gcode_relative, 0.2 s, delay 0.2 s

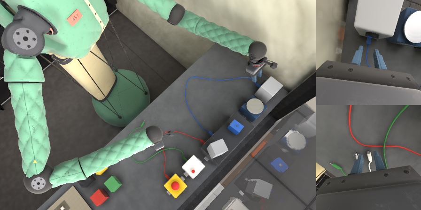R 621 -308 43, 0 0 -100, 79 -61 0, 31. L 965 238 103, 33 -12 -94, -33 -94 0, 32. Base. Camera 825 -440 1336, -22 24 -95, 89 44 -9

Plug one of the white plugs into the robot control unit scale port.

T1 G91 G1 X-0.1 Y-0.3 Z-8.9
